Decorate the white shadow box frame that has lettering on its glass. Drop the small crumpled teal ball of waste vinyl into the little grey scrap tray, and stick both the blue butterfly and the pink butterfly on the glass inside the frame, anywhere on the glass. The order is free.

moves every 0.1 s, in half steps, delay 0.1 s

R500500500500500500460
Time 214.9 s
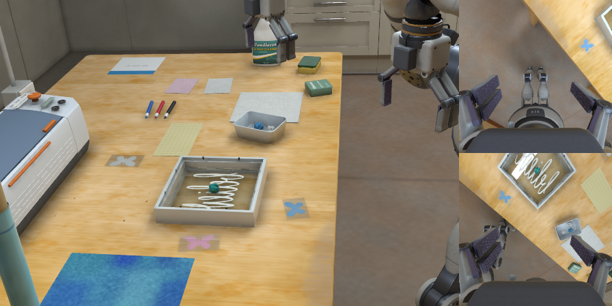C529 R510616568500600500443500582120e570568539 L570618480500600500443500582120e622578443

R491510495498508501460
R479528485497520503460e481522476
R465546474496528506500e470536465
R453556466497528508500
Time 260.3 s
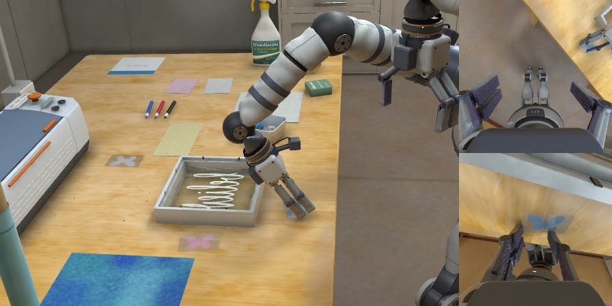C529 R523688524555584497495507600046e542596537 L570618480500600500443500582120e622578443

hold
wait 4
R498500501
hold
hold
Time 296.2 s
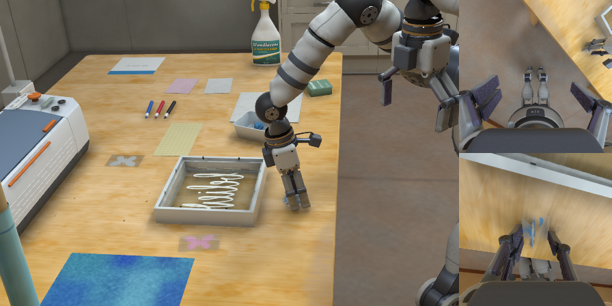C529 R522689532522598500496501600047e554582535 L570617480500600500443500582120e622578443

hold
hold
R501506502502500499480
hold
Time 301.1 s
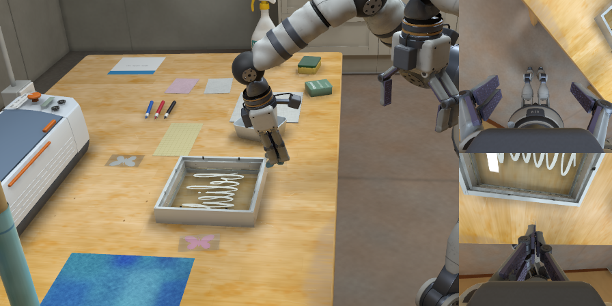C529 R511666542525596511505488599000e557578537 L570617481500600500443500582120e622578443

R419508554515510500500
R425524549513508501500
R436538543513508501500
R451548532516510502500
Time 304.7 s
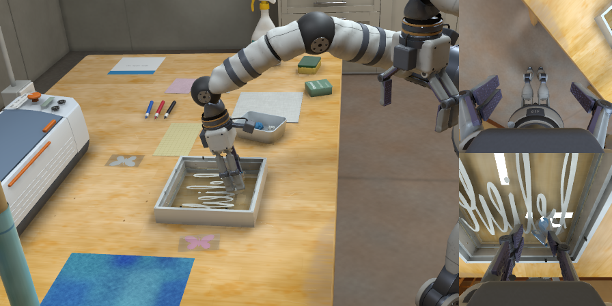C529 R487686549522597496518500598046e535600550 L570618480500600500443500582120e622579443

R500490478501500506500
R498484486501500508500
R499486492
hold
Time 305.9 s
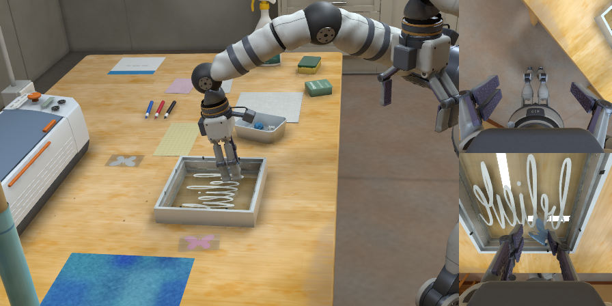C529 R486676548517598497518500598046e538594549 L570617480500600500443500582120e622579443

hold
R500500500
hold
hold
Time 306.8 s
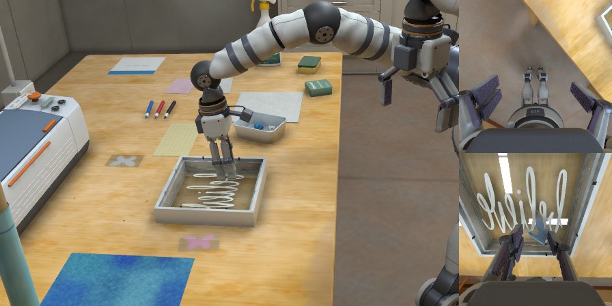C529 R482678550512599496518502598046e537595551 L570618480500600500443500582120e622579443

R488526507497500512500
R494520502498500510500
R497518499
R499518498
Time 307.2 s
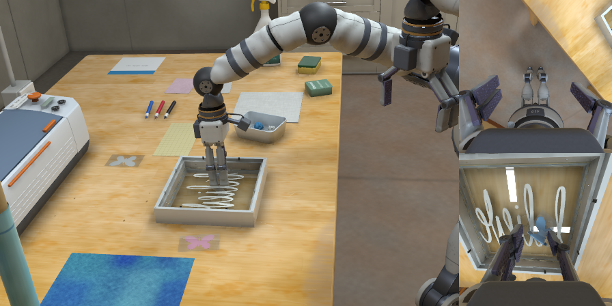C529 R478683552503600493518507598046e536595553 L570617480500600500443500582120e622579443

R502516499
R500516500
hold
R497512499500500500497
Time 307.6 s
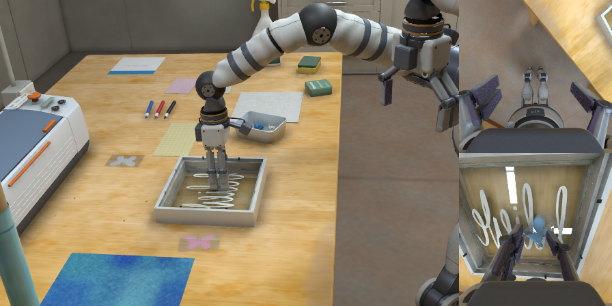C529 R478686552502600493518507598046e536596552 L570617481500600500443500582120e622579443

hold
R499510498
hold
R499510498498500501490
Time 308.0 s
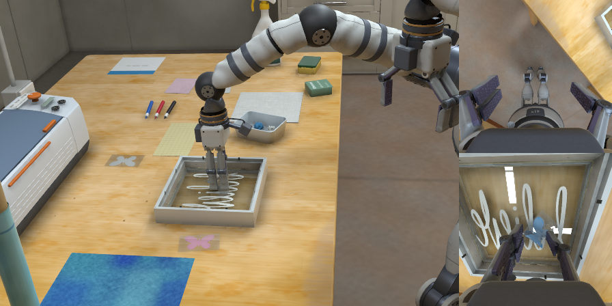C529 R478686552503600494518505598045e536597552 L570618480500600500443500582120e622579443

R499510498496500502490
R499514498496500500507
hold
hold
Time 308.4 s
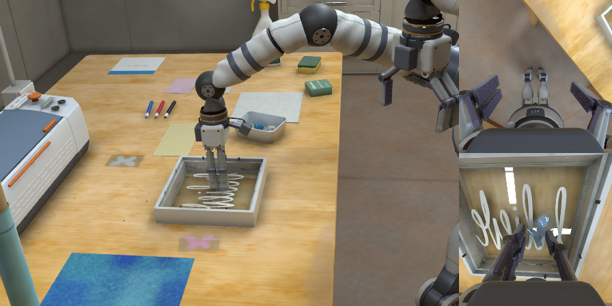C529 R478685552502600494518506598041e536596552 L570618481500600500443500582120e622579443

hold
R499506498
hold
hold
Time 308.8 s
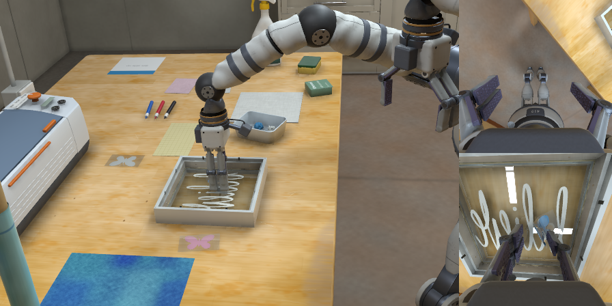C529 R478686552502600493518506598046e536597552 L570617481500600500443500582120e622579443

R503506501
R505504502
R510502502
R513500505
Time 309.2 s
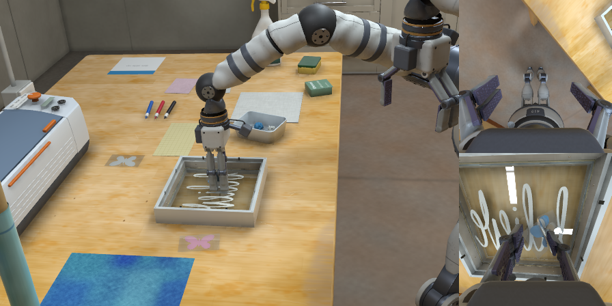C529 R478686552502600493518507598046e536596552 L570617480500600500443500582120e622579443

R514498507
R513496510
R513494510
R514492507
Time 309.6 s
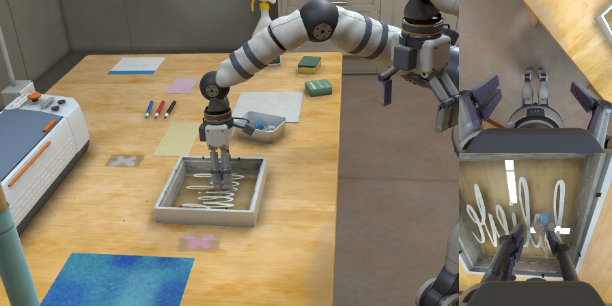C529 R481686553502600493518507598046e537594553 L570618481500600500443500582120e622579443

R511494506
hold
hold
hold
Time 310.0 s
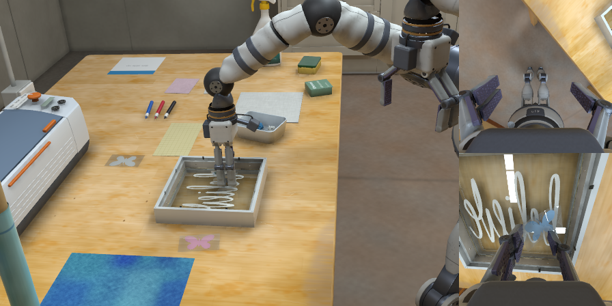C529 R483685554502600492518507598046e538591554 L570617481500600500443500582120e622579443

hold
hold
hold
hold
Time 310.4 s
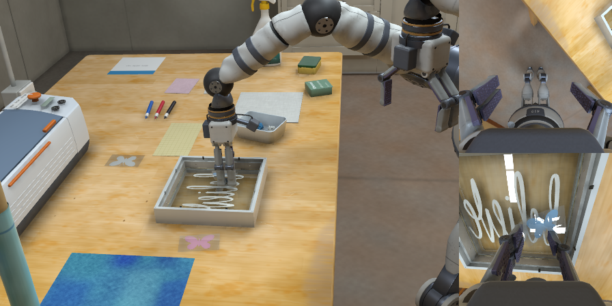C529 R483685554502600492518507598046e538591554 L570617481500600500443500582120e622579443

hold
R492504501
R484508504
R484510504
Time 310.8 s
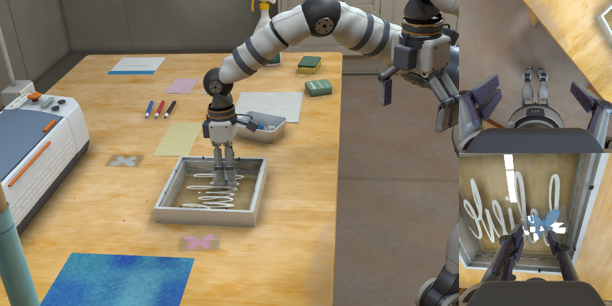C529 R482685554502600492518507598046e538592554 L570617480500600500443500582120e622579443

R490510502
R494508496
R497506488
R498506481
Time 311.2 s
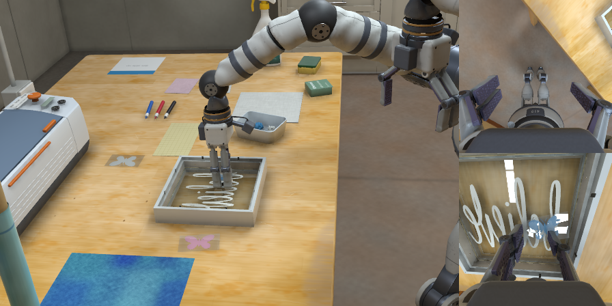C529 R480686555503600493518507598047e536595554 L570617481500600500443500582120e622579443

R500504478
R501504478
R502502480
R502498480
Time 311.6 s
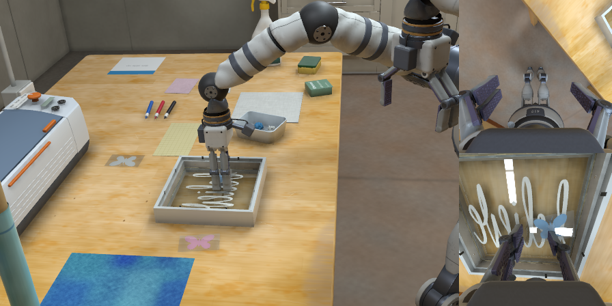C529 R480686551502600493518506598047e537595552 L570618481500600500443500582120e622579443

R501492476
R497486468
R497484462
R500492474
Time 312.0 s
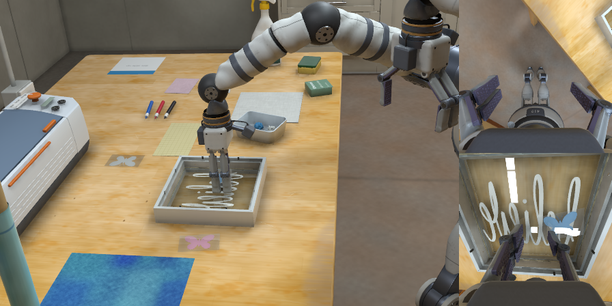C529 R480685546502600493518507598046e538595549 L570617481500600500443500582120e622579443

R500498489
hold
hold
hold
R495502530505486502460
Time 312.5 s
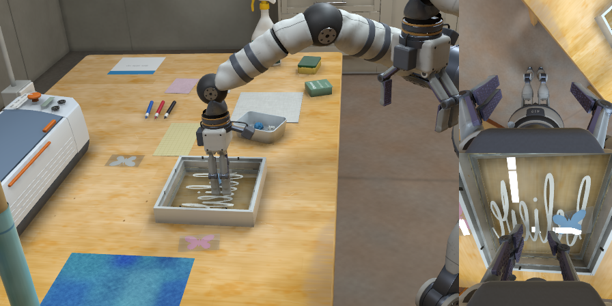C529 R480684543502600492518507598046e538595548 L570617481500600500443500582120e622579443

R493504555508474503460e495500513
R491506550510468504460
R493506525510472504500
R496512506508482503469
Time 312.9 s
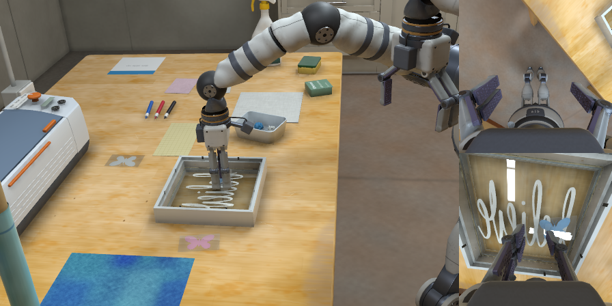C529 R478684551501600497503503600031e537595550 L570617481500600500443500582120e623578443

R500514500
R500518500
R499520503500500500500
R498514501
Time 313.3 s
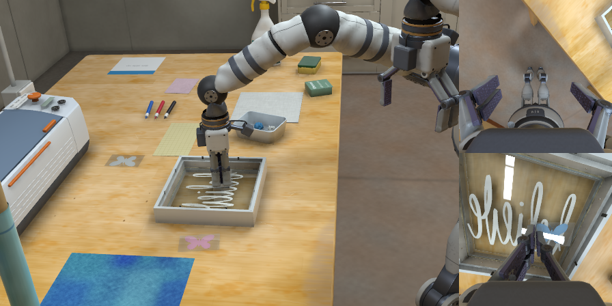C529 R478687551500600500495500600002e537596549 L570618481500600500443500582120e622578443

R499510503
R501502502
R501494506
R499492529
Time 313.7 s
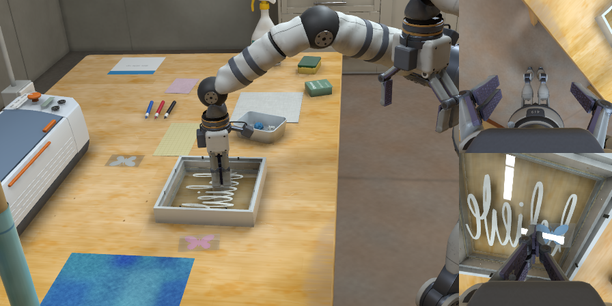C529 R478687551500600500495500600000e537597549 L570618480500600500443500582120e622578442

R496496547
R497508540
R499516518
R498512501
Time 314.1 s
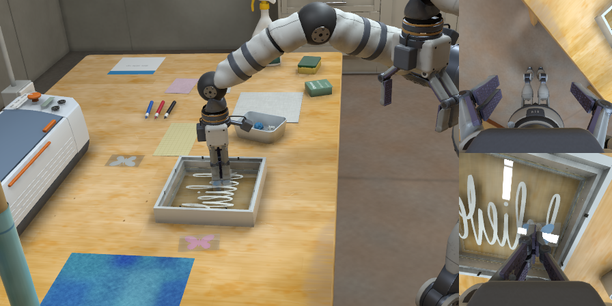C529 R478687558500600500495500600000e536596553 L570617481500600500443500582120e623578442

R500510500
R500502500
R501494506
R498492527
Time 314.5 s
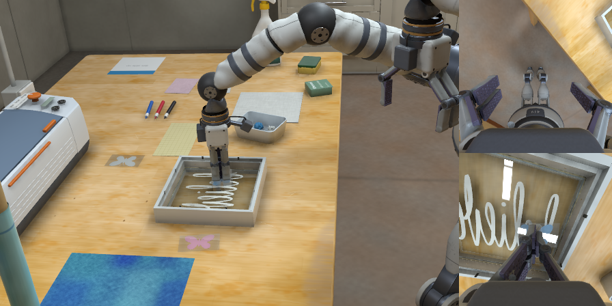C529 R478687559500600500495500600000e536596553 L570618480500600500443500582120e622578442

R497496545
R499508538
R500516515
R503514501
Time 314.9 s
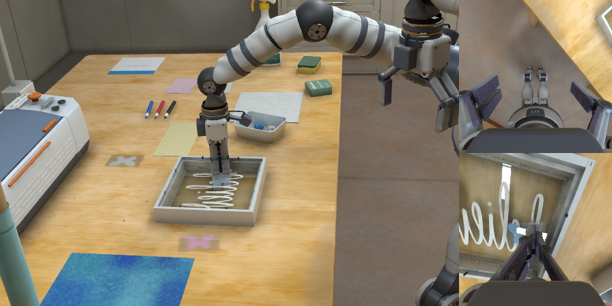C529 R477687565500600500495500600000e535595557 L570617481500600500443500582120e623578442

R502510499
R502502499
R504496498
R504494498
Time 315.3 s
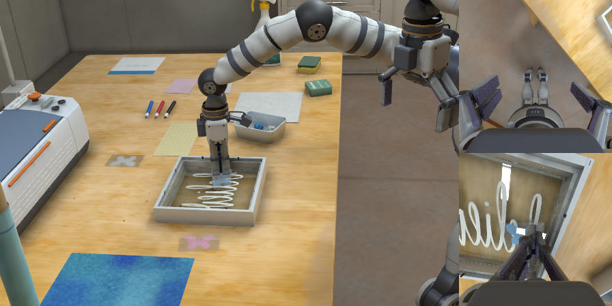C529 R477687565500600500495500600000e535596557 L570618480500600500443500582120e622578442

hold
R500498500
hold
hold
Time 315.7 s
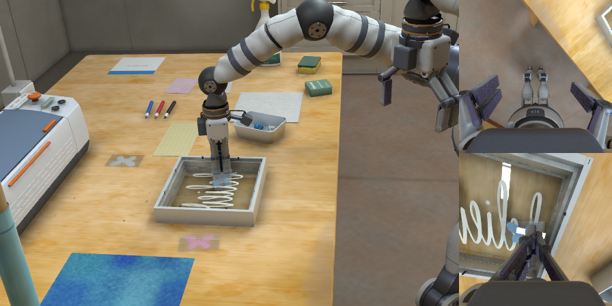C529 R478687565500600500495500600000e536595557 L570617481500600500443500582120e622578443

R498484496
R499470494
R500460485498494501500
R501458476496486502540
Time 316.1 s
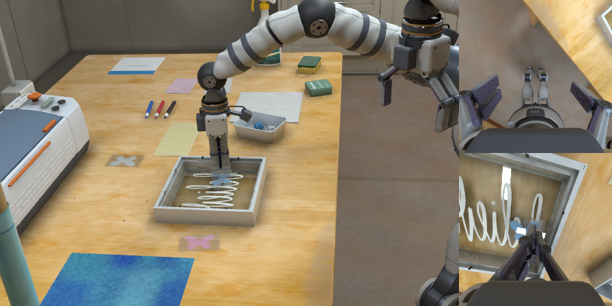C529 R478682564500600500495500600000e536593557 L570617480500600500443500582120e622578443

R498456464493474505540
R498456455492468506540
R498460449492464506540
R497466447492462506540
